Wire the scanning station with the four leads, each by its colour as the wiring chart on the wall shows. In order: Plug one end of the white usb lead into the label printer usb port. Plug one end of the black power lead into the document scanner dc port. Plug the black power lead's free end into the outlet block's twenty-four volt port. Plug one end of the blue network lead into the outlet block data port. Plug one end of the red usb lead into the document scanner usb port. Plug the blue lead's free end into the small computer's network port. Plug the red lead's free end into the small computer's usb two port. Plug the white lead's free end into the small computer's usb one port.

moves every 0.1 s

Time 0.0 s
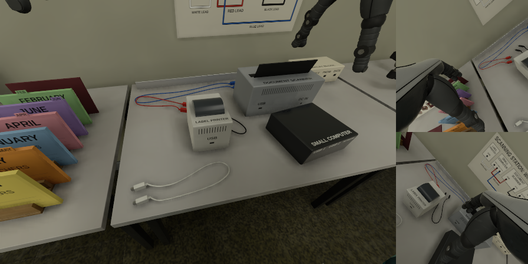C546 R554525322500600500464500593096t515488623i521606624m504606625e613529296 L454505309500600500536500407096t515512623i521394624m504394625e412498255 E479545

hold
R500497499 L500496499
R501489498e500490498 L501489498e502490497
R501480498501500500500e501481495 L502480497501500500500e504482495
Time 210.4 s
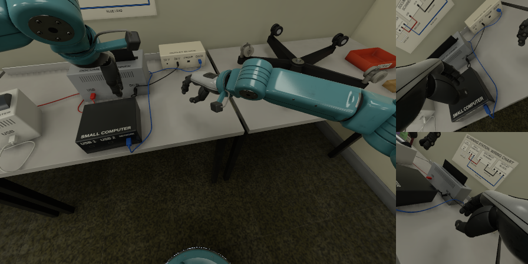C552 R496587350467593517443466574027t518550620i521589625m504595628e592555293 L450565330500600493533494406022t518449620i521412626m504412625e391523282 E500552

L503489511510516502500
L502489512510516501500
L501490514510516501500
L500491515511516500500
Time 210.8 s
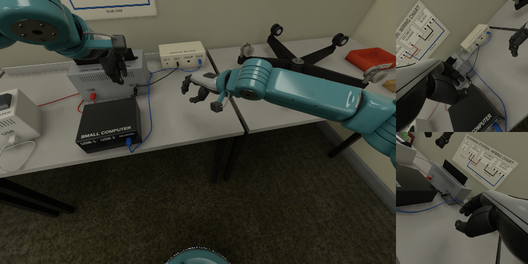C552 R496587350467593517443466574027t518550620i521589625m504595628e592555293 L451560335498600507513507401022t518449620i521412626m504412625e387523279 E500552

L500492517511516500500
L499493519510516499500
L497495522509516498500
L496497520508513498500
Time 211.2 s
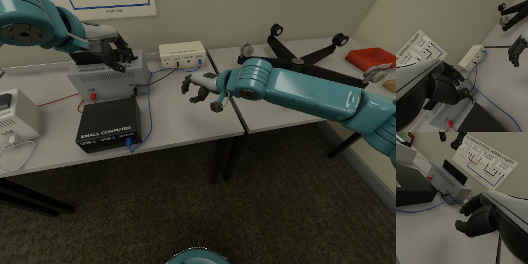C552 R496587350467593517443466574027t518550620i521589625m504595628e592555293 L450557345503597523487523403022t518449620i521412626m504412625e383527274 E500552

L497499511505507499500
hold
hold
hold
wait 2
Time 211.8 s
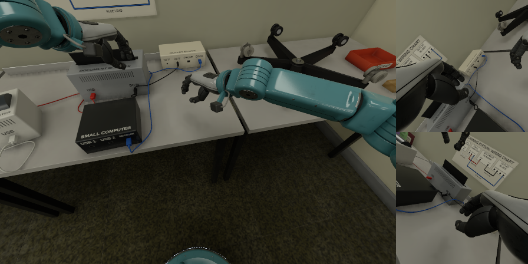C552 R496588350467593517443466574027t518550620i521589625m504595628e592555293 L450557347504597525484526405022t518449620i521412626m504412625e381528273 E500552

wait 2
B500501500
B499504499
B498508499
B496513498
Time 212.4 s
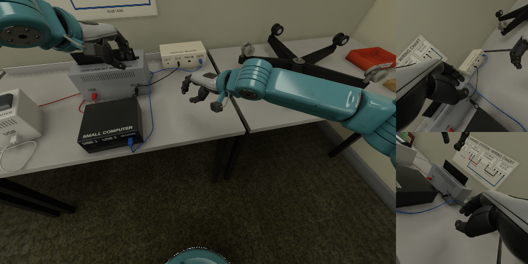C552 R496588350467593517443466574027t518550620i521589625m504595628e593555293 L450557347504597525484526405022t518449620i521412626m504412625e382528273 E500552

B495517498
B494522497
B493526496
B491531496
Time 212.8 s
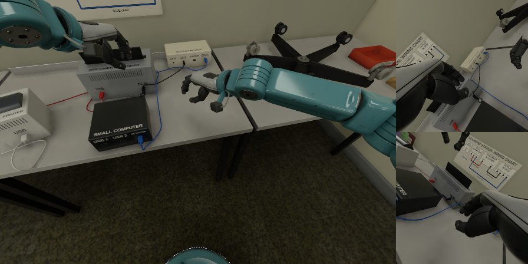C552 R496588350467593517443466574027t518550620i521589625m504595628e594555294 L450557347504597525484526405022t518449620i521412626m504412625e383528273 E500552

B490535495
B489539494
L500500500 B488542494
B487546494
